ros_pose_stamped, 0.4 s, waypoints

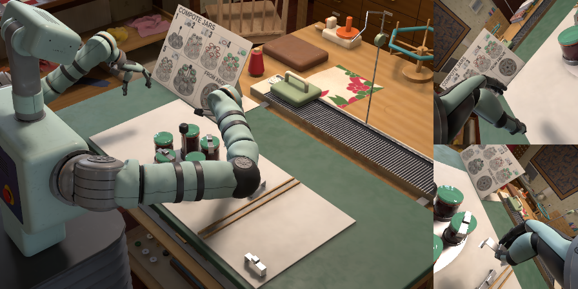R 574 -73 180, 0 0 -100, 91 42 0, 12, tips 13 27 104, 18 50 106, 3 52 105. L 508 340 175, 0 0 -100, -100 8 0, 72, tips 13 3 104, 18 -82 105, 4 -81 105. Base. Camera -345 -1130 1195, 50 63 -60, 77 -63 -1
right_pose: {position: {x: 0.5735, y: -0.0734, z: 0.1805}, orientation: {x: -0.539, y: -0.842, z: 0.000, w: 0.001}}
right_gripper: {position: 0.0115}
right_thumb: {thumb_x: 0.0126, thumb_y: 0.0268, thumb_z: 0.1043}
right_index: {index_x: 0.0177, index_y: 0.0503, index_z: 0.1055}
right_middle: {middle_x: 0.0033, middle_y: 0.0515, middle_z: 0.1054}
left_pose: {position: {x: 0.5084, y: 0.3402, z: 0.1748}, orientation: {x: -0.677, y: 0.736, z: 0.001, w: 0.001}}
left_gripper: {position: 0.0724}
left_thumb: {thumb_x: 0.0128, thumb_y: 0.0033, thumb_z: 0.1044}
left_index: {index_x: 0.0181, index_y: -0.0820, index_z: 0.1054}
left_middle: {middle_x: 0.0037, middle_y: -0.0815, middle_z: 0.1050}
base: {forward: 0.0000, left: 0.0000, turn_left: 0.000}

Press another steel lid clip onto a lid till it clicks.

right_pose: {position: {x: 0.5536, y: 0.0691, z: 0.1962}, orientation: {x: -0.452, y: -0.892, z: -0.002, w: 0.002}}
right_gripper: {position: 0.0000}
right_thumb: {thumb_x: 0.0137, thumb_y: 0.0382, thumb_z: 0.1008}
right_index: {index_x: 0.0172, index_y: 0.0414, index_z: 0.1025}
right_middle: {middle_x: 0.0036, middle_y: 0.0468, middle_z: 0.1035}
left_pose: {position: {x: 0.5084, y: 0.3401, z: 0.1748}, orientation: {x: -0.677, y: 0.736, z: 0.001, w: 0.000}}
left_gripper: {position: 0.0725}
left_thumb: {thumb_x: 0.0128, thumb_y: 0.0032, thumb_z: 0.1044}
left_index: {index_x: 0.0181, index_y: -0.0821, index_z: 0.1053}
left_middle: {middle_x: 0.0038, middle_y: -0.0816, middle_z: 0.1050}
base: {forward: 0.0002, left: -0.0002, turn_left: 0.000}
